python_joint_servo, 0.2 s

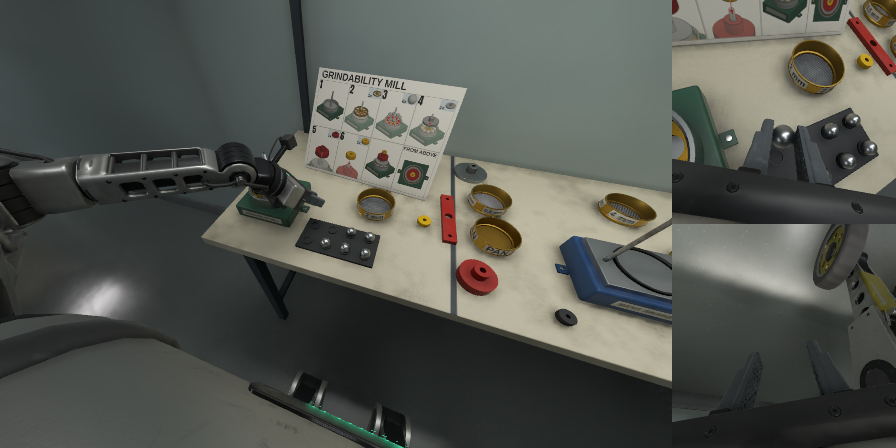R joints -39 15 6 78 -141 33 -55, 94 -328 488, 18 11 -98, -50 87 0, 50. L joints 57 68 -75 115 -116 38 19, 482 207 891, 54 -43 -72, -56 -82 7, 24. Torso joints 403. Base. Camera 113 25 1272, 61 21 -76, 33 -94 0
right.servo_j([-0.675, 0.267, 0.096, 1.353, -2.466, 0.583, -0.960])
right.gripper.move(0.050)
left.servo_j([1.001, 1.187, -1.305, 2.010, -2.032, 0.665, 0.334])
left.gripper.move(0.024)
torso.move(0.403)
base.move(0.000, 0.000, 0.000)

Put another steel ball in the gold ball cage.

left.servo_j([0.995, 1.224, -1.285, 2.023, -2.129, 0.678, 0.538])
left.gripper.move(0.017)
